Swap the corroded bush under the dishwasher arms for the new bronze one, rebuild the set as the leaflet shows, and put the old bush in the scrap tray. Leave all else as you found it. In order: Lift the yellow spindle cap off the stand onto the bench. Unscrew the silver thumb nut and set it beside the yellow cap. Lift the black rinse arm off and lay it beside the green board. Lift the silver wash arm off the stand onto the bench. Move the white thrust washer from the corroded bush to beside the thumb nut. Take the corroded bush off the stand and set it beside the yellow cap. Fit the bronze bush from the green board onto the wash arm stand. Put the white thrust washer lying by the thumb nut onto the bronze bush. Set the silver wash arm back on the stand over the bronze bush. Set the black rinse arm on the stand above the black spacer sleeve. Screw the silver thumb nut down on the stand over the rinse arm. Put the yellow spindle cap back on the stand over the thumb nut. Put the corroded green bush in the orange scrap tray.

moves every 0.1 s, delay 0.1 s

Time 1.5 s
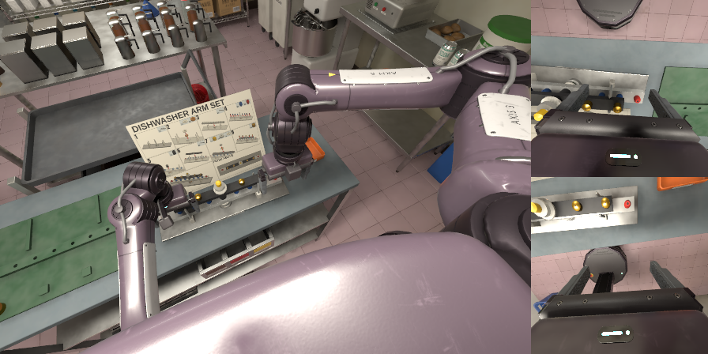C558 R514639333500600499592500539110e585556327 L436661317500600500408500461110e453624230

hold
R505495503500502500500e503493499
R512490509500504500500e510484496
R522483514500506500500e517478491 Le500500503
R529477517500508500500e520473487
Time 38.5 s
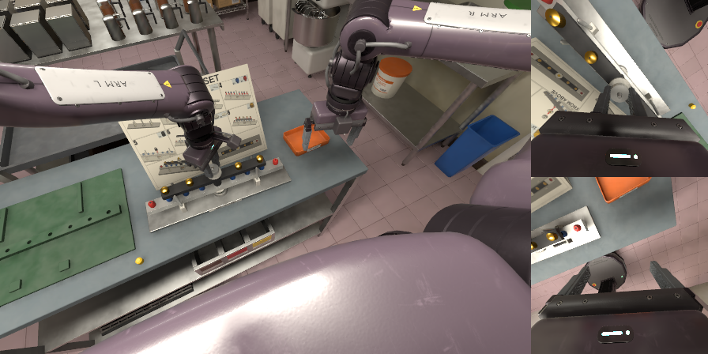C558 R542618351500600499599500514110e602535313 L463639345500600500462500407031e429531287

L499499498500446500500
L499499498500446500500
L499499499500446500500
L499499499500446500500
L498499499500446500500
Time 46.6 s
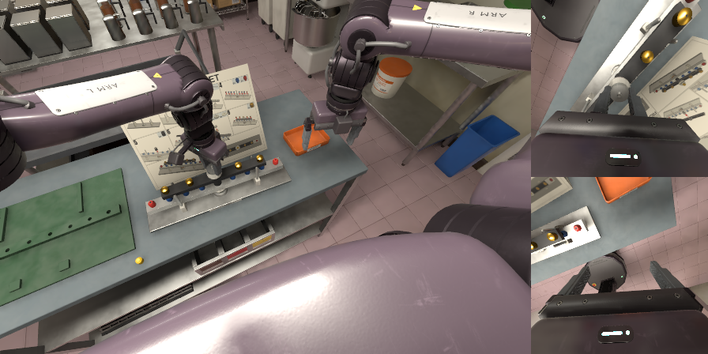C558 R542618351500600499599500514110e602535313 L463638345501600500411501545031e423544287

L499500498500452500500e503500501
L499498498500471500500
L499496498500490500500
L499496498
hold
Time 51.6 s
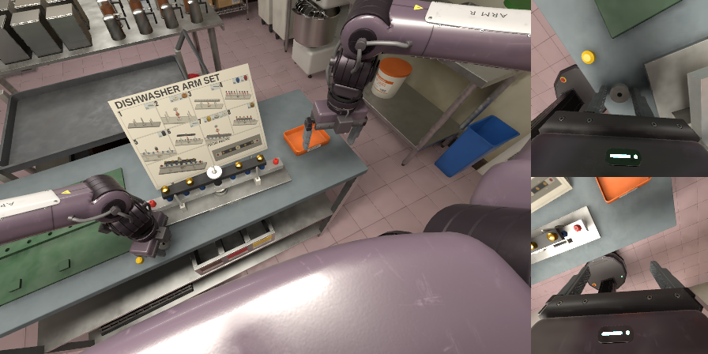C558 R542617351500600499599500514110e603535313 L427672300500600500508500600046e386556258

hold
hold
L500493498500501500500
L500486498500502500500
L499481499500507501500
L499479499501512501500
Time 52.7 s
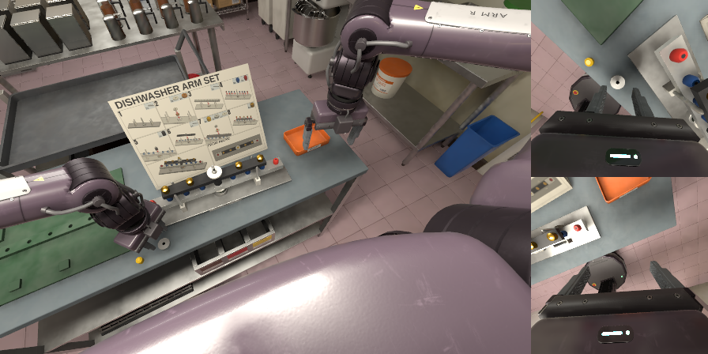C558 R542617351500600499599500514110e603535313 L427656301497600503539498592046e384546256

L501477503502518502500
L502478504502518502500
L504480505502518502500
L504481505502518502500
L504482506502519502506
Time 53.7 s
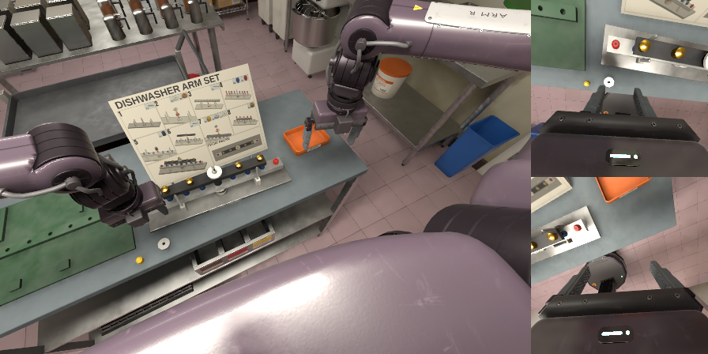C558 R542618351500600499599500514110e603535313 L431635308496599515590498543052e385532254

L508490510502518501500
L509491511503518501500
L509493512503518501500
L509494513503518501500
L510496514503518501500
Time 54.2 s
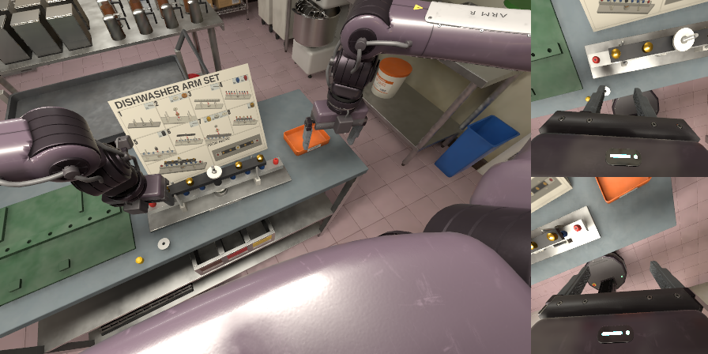C558 R542617351500600499599500514110e603535313 L436630315499598520600499509052e388528256

L511498514503519500500
L512499515503519500500e507498509
L512500516503518500500e508498510
L512500516502518499500e507501510
L513501515502518498500e506503509
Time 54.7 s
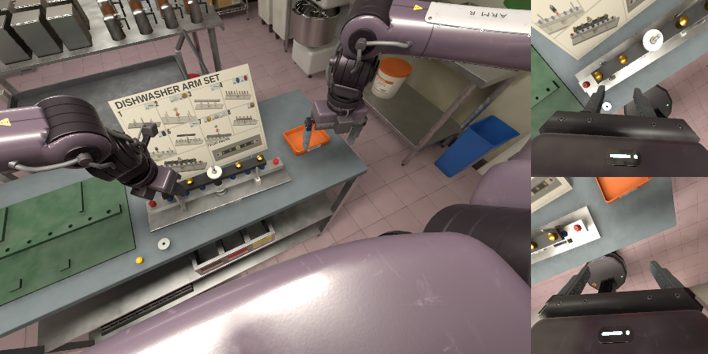C558 R542618351500600499599500514110e603535313 L442629324506597524596500473052e391527260

L514501516503518498500
L513501516503518498500
L513501516502518498500
L513502515502518498500
L513502514503519498500
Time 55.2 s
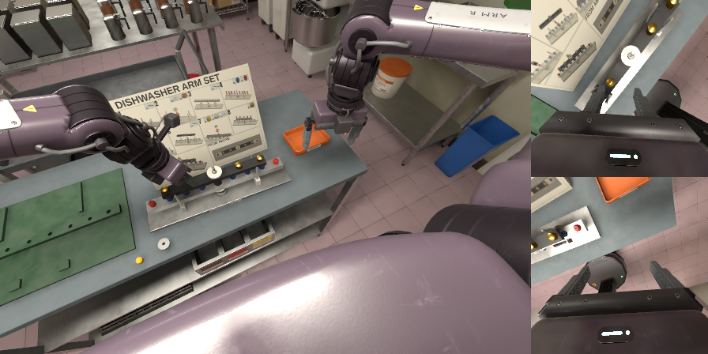C558 R542618351500600499599500514110e603535313 L450630334518595524581499441052e395528266

L512505513503519498500
L510508512502518498500
L509513510502518498500
L508518508502518498500
L506520504502515498500
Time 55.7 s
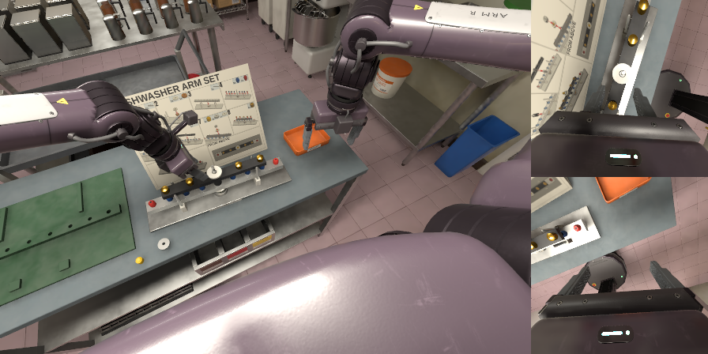C558 R542618351500600499599500514110e603535313 L456634341529594519555500416052e400532272

L504522501501511498500
L501521499501506499500e502520506
L499518497
L499510498
hold
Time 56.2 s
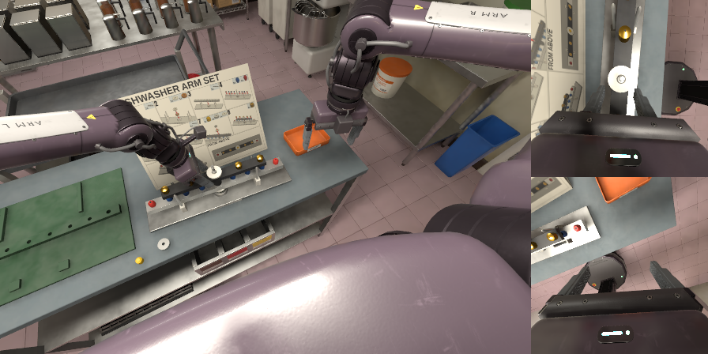C558 R542617351500600499599500514110e603535313 L458646343534593514539500408052e403540276

hold
L500499498500500500460
L499499498500500500460
L499500499500500500460
hold
L500499498500500500460
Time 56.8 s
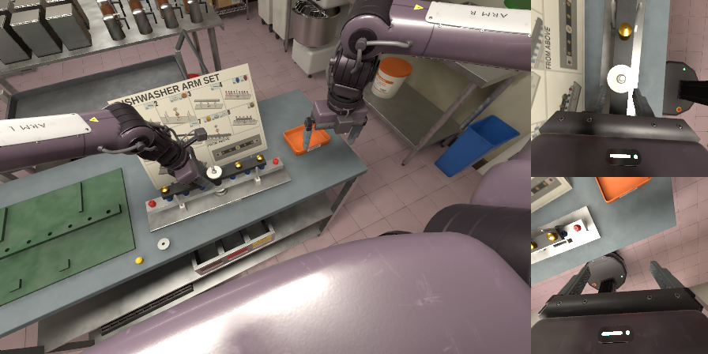C558 R542617351500600499599500514110e603535313 L458647343534593515539500408041e403540276

hold
hold
hold
L499499499
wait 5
L499499498
hold
hold
L499488498
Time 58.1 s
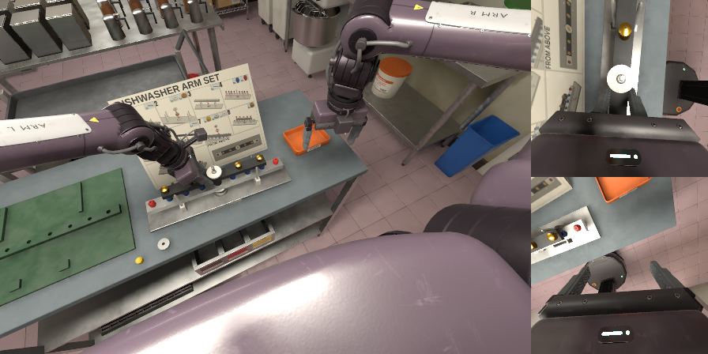C558 R542617351500600499599500514110e603535313 L458647343534593515539500408031e403540276

L499475498
L499463499
L497457498
L490460494
L481468491
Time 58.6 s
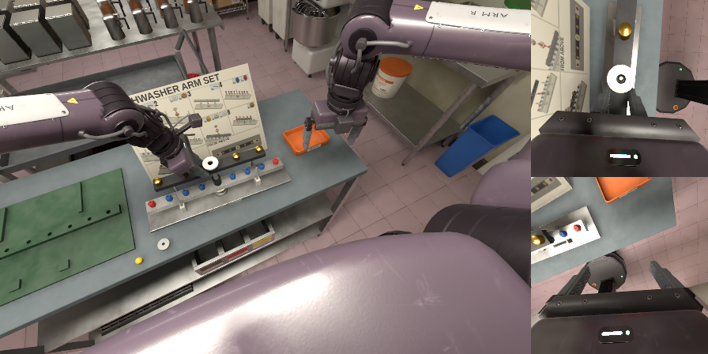C558 R542617351500600499599500514110e603535313 L457633342534593514539500408031e401532272

L467482485500499499500
L455494480
L450500477e473506470
L451501477500499500500e475511471
L452503478e478514472
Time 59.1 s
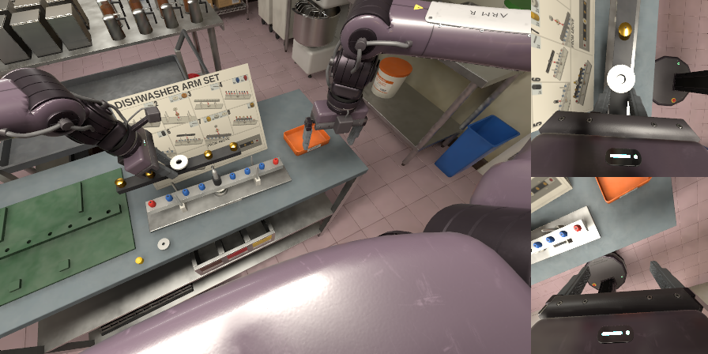C558 R542617351500600499599500514110e603535313 L438625334534593515540500408031e389528258

L452503478
L452503478500499500500e484512472
L451504478e486513473
L451505478500499500500e488513475
L451505478
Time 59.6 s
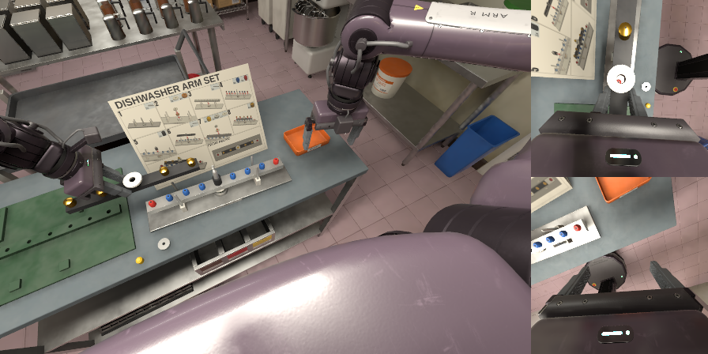C558 R542617351500600499599500514110e603535313 L411627322534593515541500409031e378535241

L451507478500499500500
L452509479
L454512480500499500500
L455516479500498500500
L457522480
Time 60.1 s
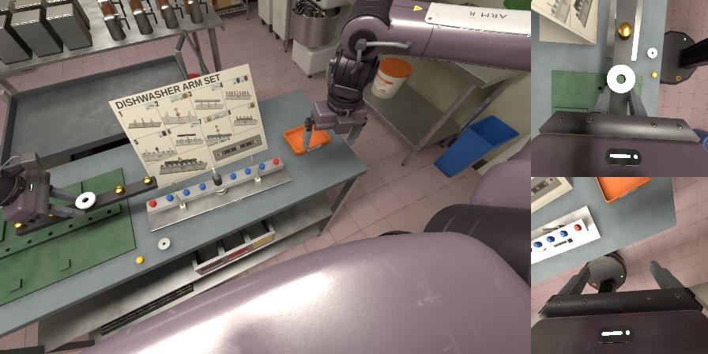C558 R542618351500600499599500514110e603535314 L384633311534593516542500409031e375539231

L460527481
L465534484
L472539488
L481544491
L489544494
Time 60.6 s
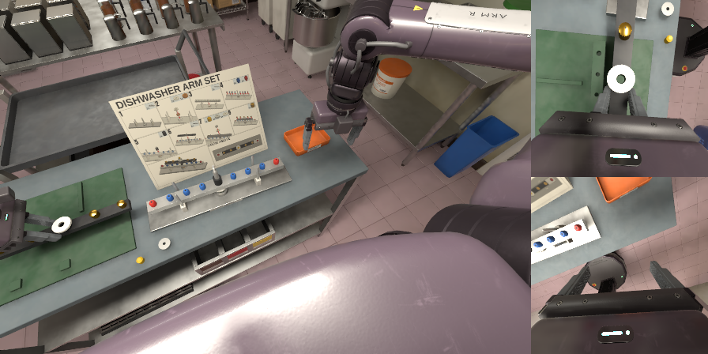C558 R542618351500600500599500514110e604535314 L363651302534593516543500410031e375547233

L495537496
L499526498501499500500
L501513500
L501505499500500500521
L502501500500500500500
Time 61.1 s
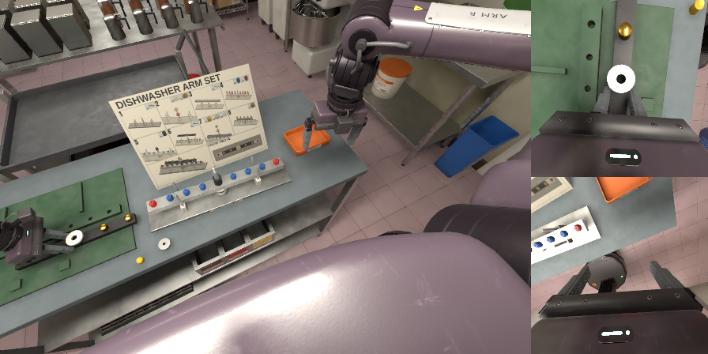C558 R542618351500600500599500514110e604535313 L360669300534593516544500410031e377557239

hold
hold
hold
hold
hold
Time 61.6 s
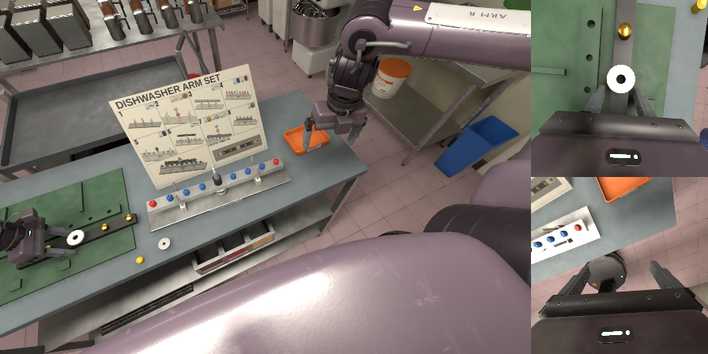C558 R542618351500600499599500514110e603535314 L360670301534593516544500410052e377558240

hold
hold
hold
L502499499
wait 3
L501487499
L503474500
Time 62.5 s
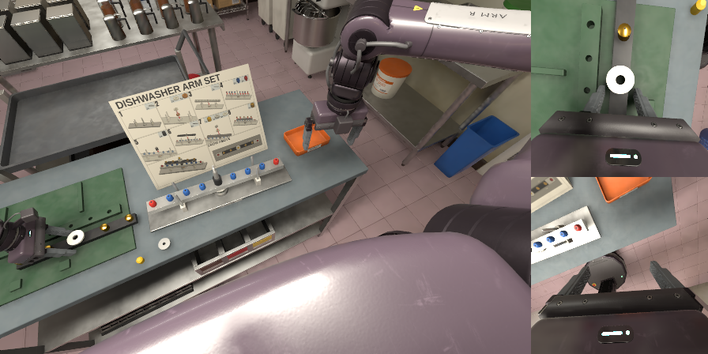C558 R542618351500600499599500514110e603535314 L360670301534593516544500410052e377558240

L511463503
L521458507
L533461513
L542469516500501500500
L547477519
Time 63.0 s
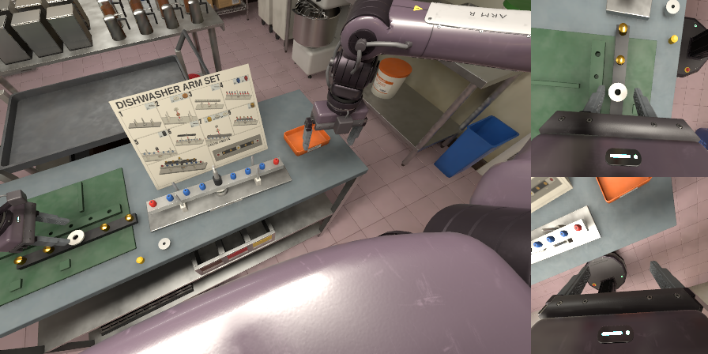C558 R542618351500600500599500514110e603535314 L369651304534593517544500410052e375547232

L548482519e503492509
L549485520500501500500e504492514
L550488521
L551489521500501499500
L551490520
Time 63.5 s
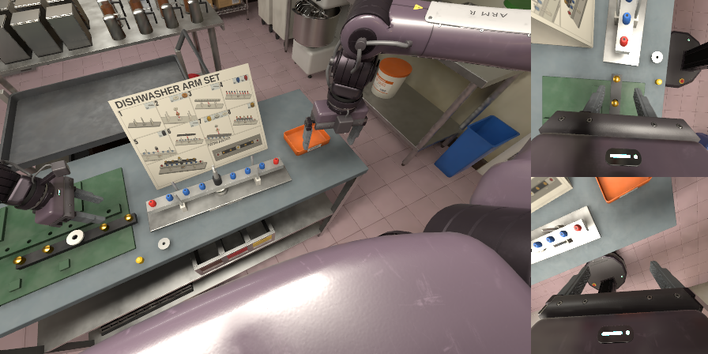C558 R542617351500600499599500514110e603535314 L395641316533593516542501409052e376542236

L550491520500501500500
L550491520
L550492520
L550493519500501500500
L550495519e518499533
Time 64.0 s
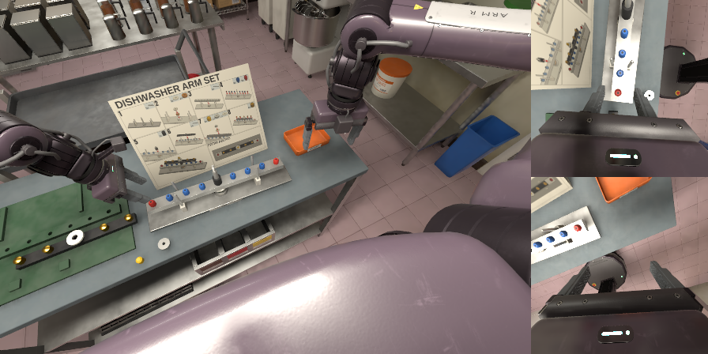C558 R542617351500600499599500514110e603535313 L423636328534593515541500409052e381542250

L550498519e522500534
L550503520501501499500
L549509520
L545518518
L538528515500501500500
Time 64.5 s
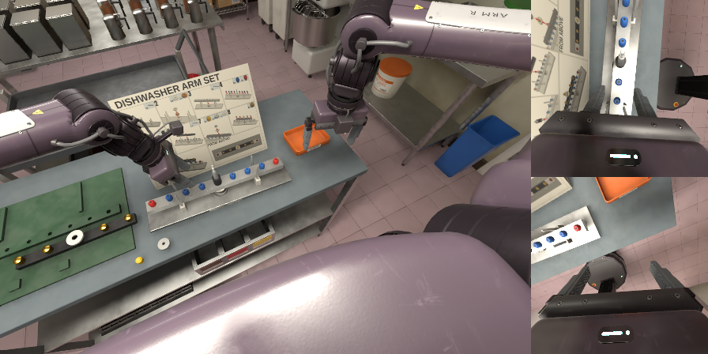C558 R542617351500600499599500514110e603535313 L451637339535593515540500408052e393544268

L525536510
L513540504
L504533500
L499522499
L498511499
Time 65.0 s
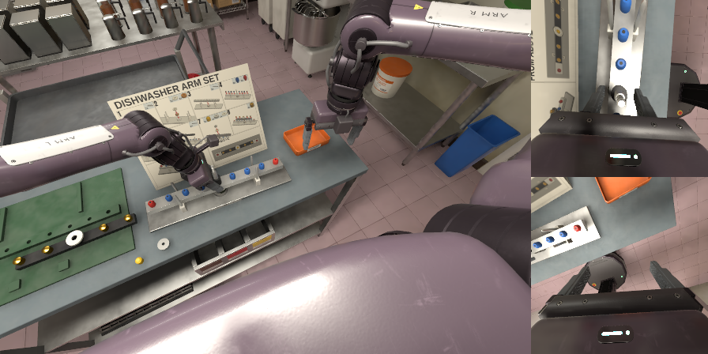C558 R542617351500600499599500514110e603535313 L464656344535593514539499408052e404556278

hold
hold
L499499499501500500460
L499499499501500500460
L499500499500500500460
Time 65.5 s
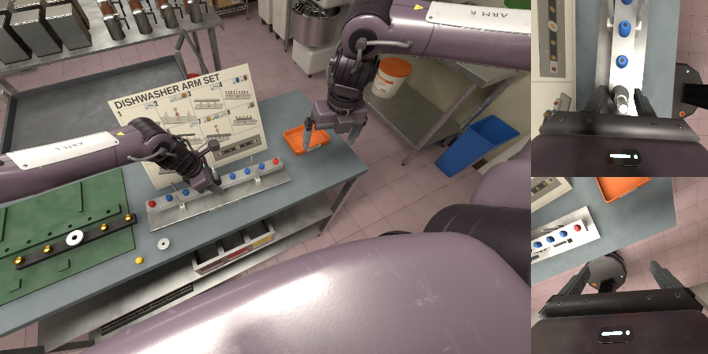C558 R542617351500600499599500514110e603535313 L463659345535593515539500408052e405557278

L499500499500500500460
L499499498500500500464
hold
hold
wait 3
L499488499
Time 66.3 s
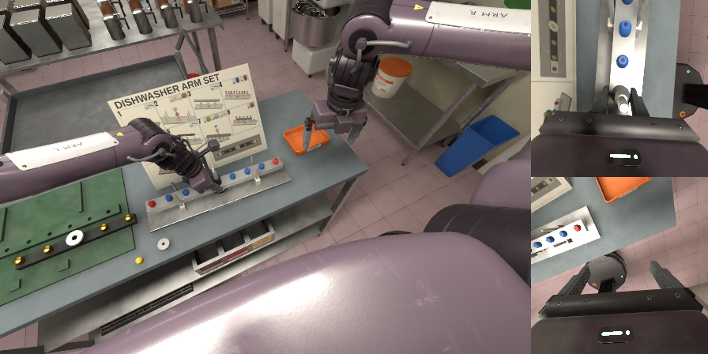C558 R542617351500600499599500514110e603535313 L463659345535593515539500408036e405557278

L500475499
L500461499
L499453498
L499451499
L500453499
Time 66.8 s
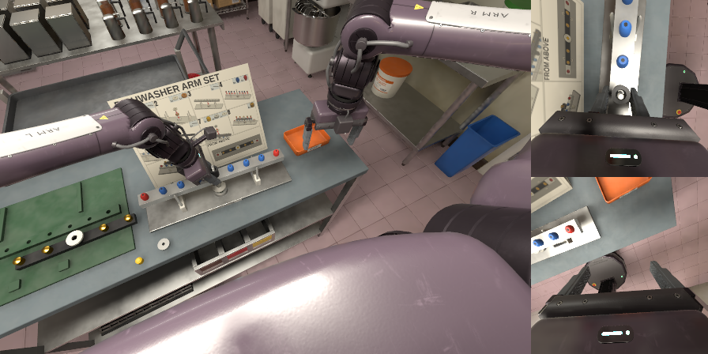C558 R542617351500600499599500514110e603535313 L463645345534593515539500408036e402549276

L504458497
L511465494
L527481488
L542497483
L548510480
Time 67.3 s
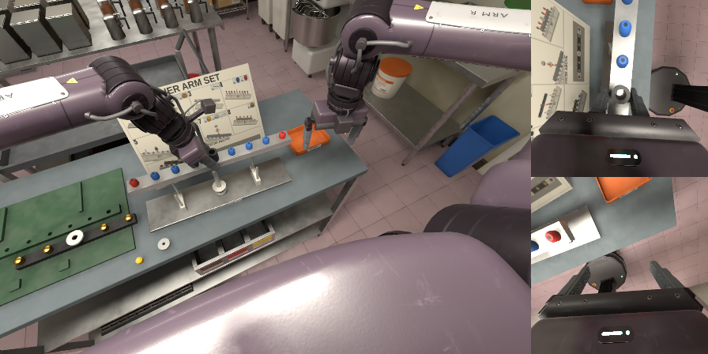C558 R542617351500600499599500514110e603535313 L469626343534593515539500408036e402540275

L547517481e522510516
L540528482
L531538485
L521546489
L513549492
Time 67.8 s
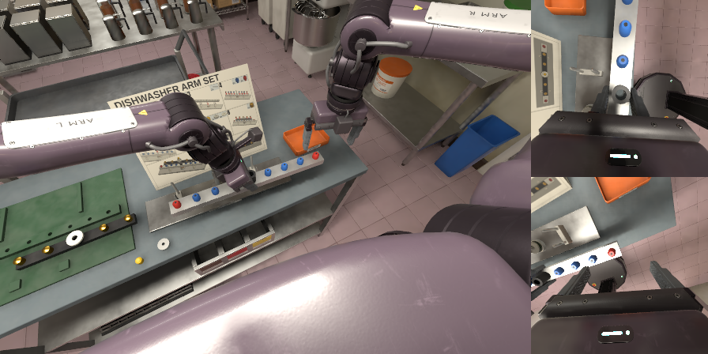C558 R542618351500600499599500514110e602535313 L493640333534593515539500408036e412548283

L507551495
L504549497
L501539498
L498526498
L497513498
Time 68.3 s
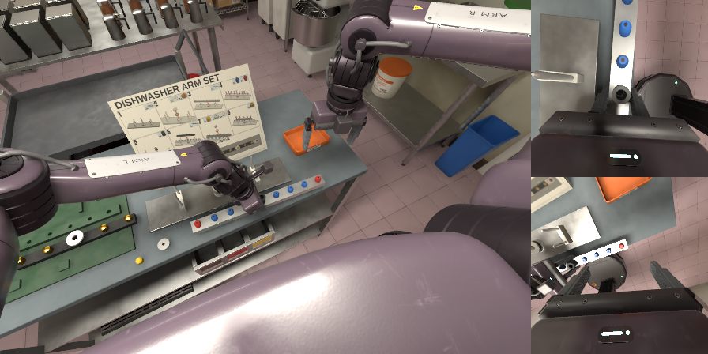C558 R542618351500600499599500514110e603535313 L498667331535593514539500408036e420565285

L499506498500500500516
hold
hold
hold
hold
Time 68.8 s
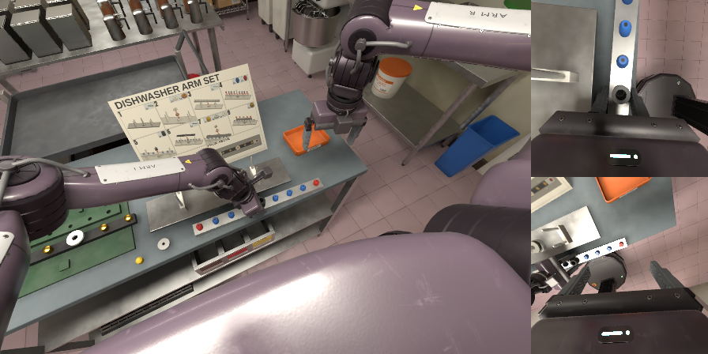C558 R542618351500600499599500514110e603535313 L498671332535593515539500408038e421567285

hold
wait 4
L498500499
hold
hold
hold
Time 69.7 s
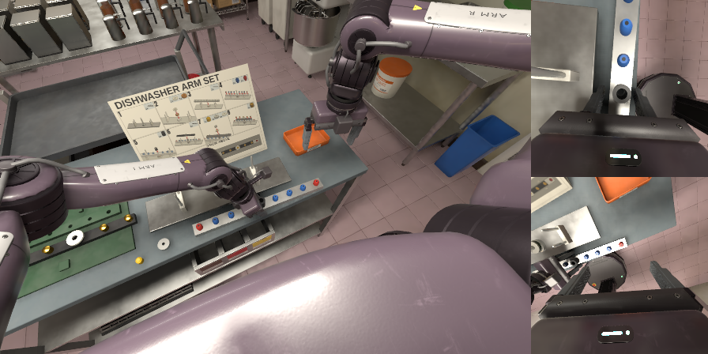C558 R542618351500600499599500514110e603535313 L497671332534593514539500408052e421567285

L499489498
L499477499
L498465500
L497455499
L494450501
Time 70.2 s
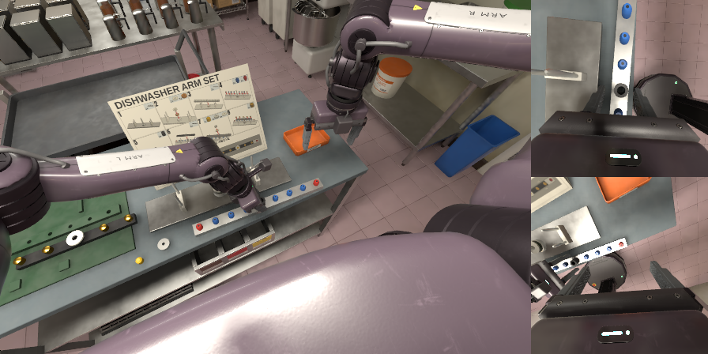C558 R542618351500600499599500514110e603535313 L497660332535593515539500408052e418562285

L490450503500500500508
L481458506
L471467510
L463474513
L459479515
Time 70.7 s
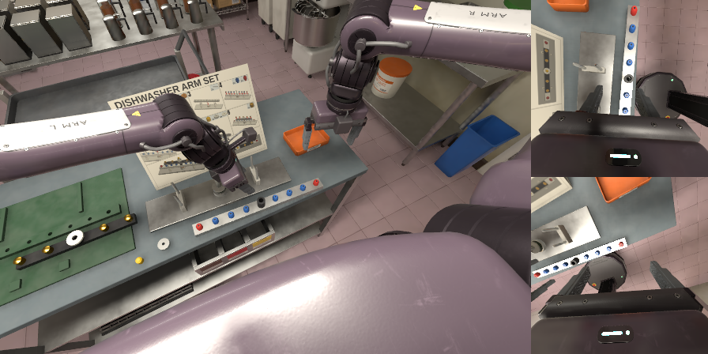C558 R542618351500600499599500514110e602535313 L486637336535593515539500408060e409548281

L458481516
L460485514
L469505510
L478526507
L487541504
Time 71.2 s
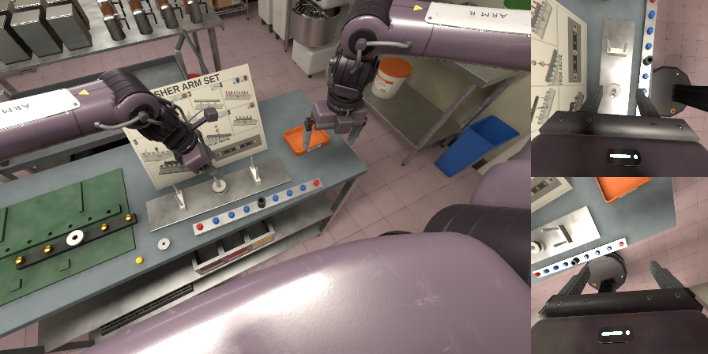C558 R542618351500600499599500514110e603535313 L466633344535593514539500408060e401543275

L493547502
L496548500
L498545499
L498535498
L499522498
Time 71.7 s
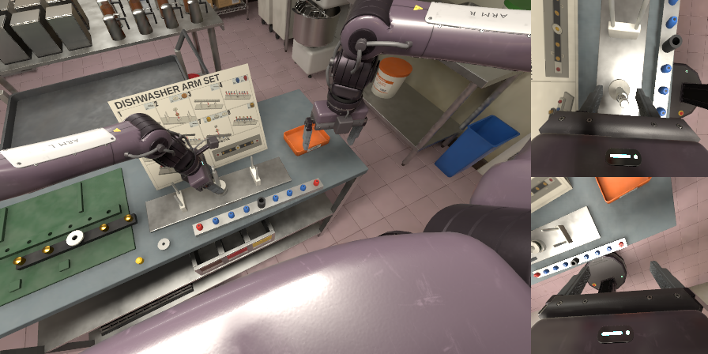C558 R542618351500600499599500514110e603535313 L463659345535593514539499408060e404556278

L499510499
hold
hold
L500499498500500500460
L500499498500500500460
L500499499500500500460
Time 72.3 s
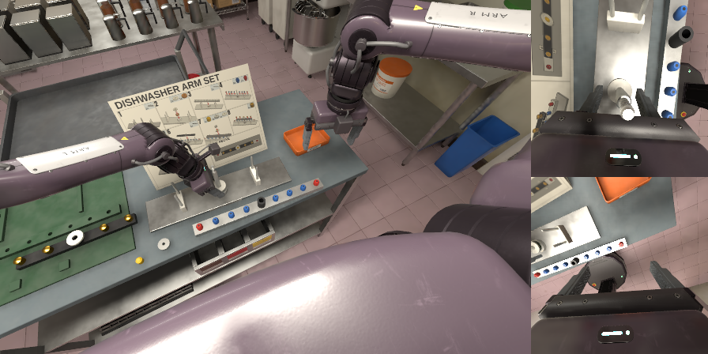C558 R542618351500600499599500514110e603535313 L463663345535593514539500408060e406560278

hold
L499499498500500500460
L499499498501500500490
L500499499501500500490
L500499499500500500490
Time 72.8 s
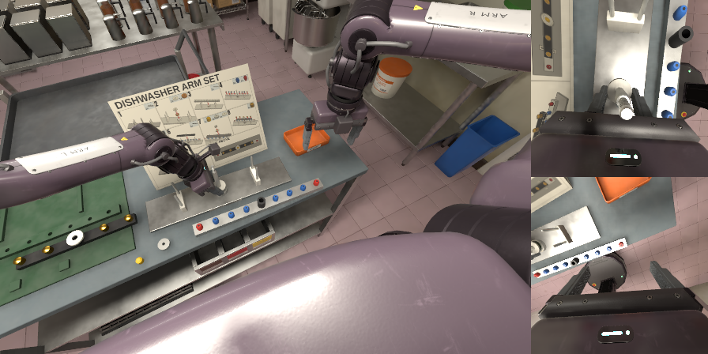C558 R542618351500600499599500514110e603535313 L463663345534593515539500408043e406560278

hold
hold
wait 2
L499487498e500490502
L499474498
L499463499
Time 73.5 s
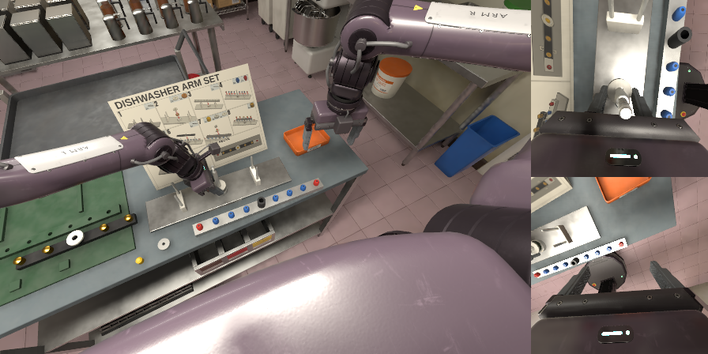C558 R542618351500600499599500514110e603535313 L463661345534593515539500408043e405558278

L499457498
L499454499
L499455498
L496458495
L492465490
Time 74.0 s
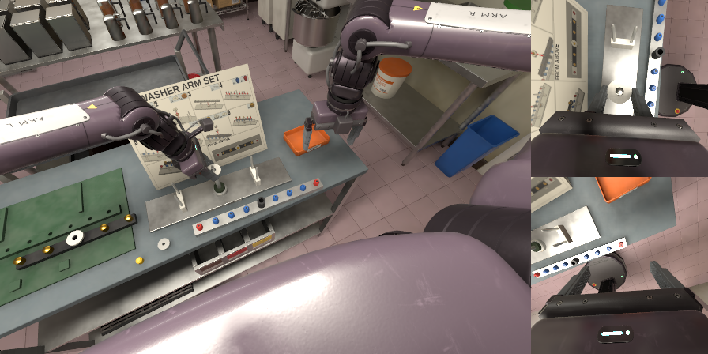C558 R542618351500600499599500514110e603535313 L463638345534593515539501408043e401545275

L482482477
L472499464
L466510458
L465514457
L467515457
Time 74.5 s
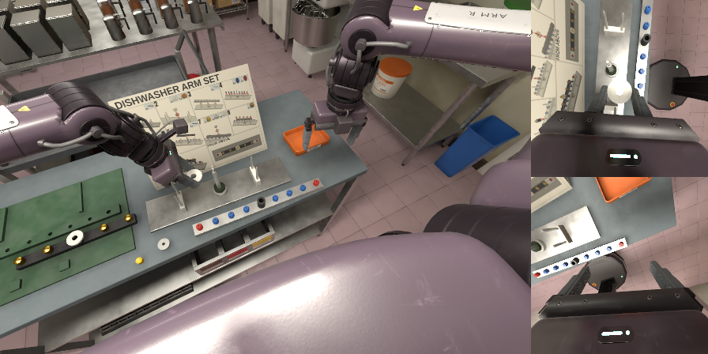C558 R542618351500600499599500514110e603535313 L451631331534593515539501408043e388541261

L468515458
L467516459
L467519461e485505462
L473530467
L480541475
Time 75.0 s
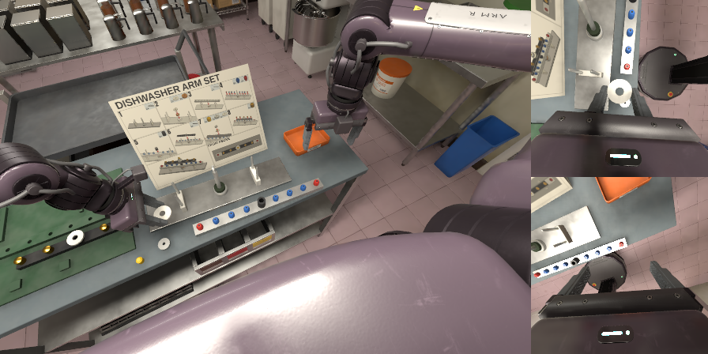C558 R542618351500600499599500514110e603535314 L433640309535593515539500408043e376544238

L486549483
L492550491
L497542495
L499530497
L499515499
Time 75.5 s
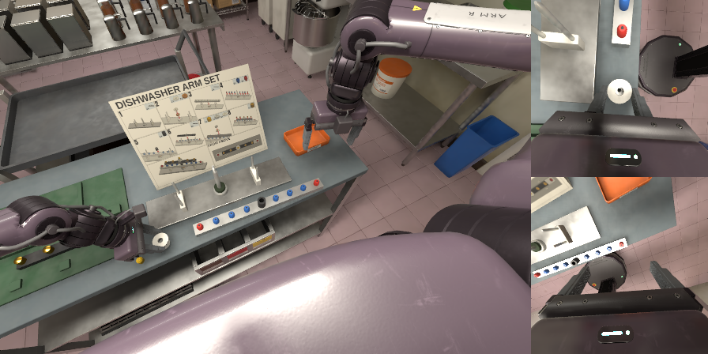C558 R542618351500600499599500514110e603535314 L427666300535593514539500408043e376555237

L500505499500500500517
L501501499
hold
hold
hold
